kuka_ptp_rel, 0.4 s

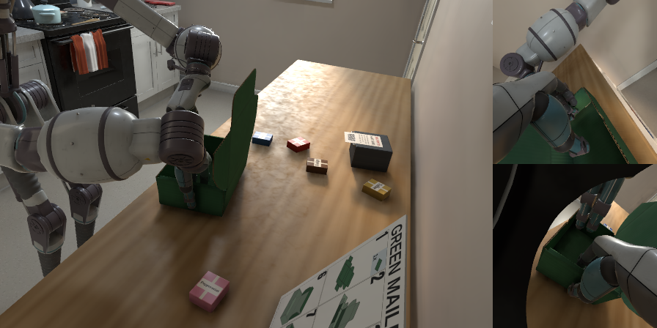R joints 58 27 -34 71 78 -93 -77, 738 -179 889, 0 0 -100, -19 98 0, 6, tips 20 44 154, 30 70 154, 6 71 154. L joints 63 28 -56 101 67 -63 -32, 668 -74 977, 21 -8 -97, -8 99 -10, 72, tips 21 -6 154, 30 -102 155, 6 -94 155. Torso joints 537. Base. Camera 1086 -780 1416, -29 80 -52, 92 38 7

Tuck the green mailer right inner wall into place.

R: GRIP(0.0)
R: SET_thumb({thumb_x 0.3, thumb_y -2.0, thumb_z 0.3})
R: SET_index({index_x -0.6, index_y 2.0, index_z -0.5})
L: PTP_REL {A1 -1.17, A2 -5.01, A3 -1.46, A4 -0.78, A5 -6.63, A6 4.10, A7 2.26}
L: GRIP(59.9)
L: SET_thumb({thumb_x 0.0, thumb_y -2.7, thumb_z 0.0})
L: SET_index({index_x -0.2, index_y 5.5, index_z 0.0})
L: SET_middle({middle_x 0.0, middle_y 8.0, middle_z 0.0})
